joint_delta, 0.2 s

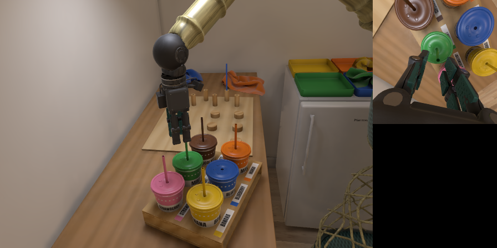R joints 130 -9 42 80 -31 -58 25, 754 214 1030, 0 0 -100, -47 88 0, 34. Torso joints 635. Camera 555 854 1438, 23 -84 -49, -97 -22 -8

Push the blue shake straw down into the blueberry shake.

R522519503513506486490500
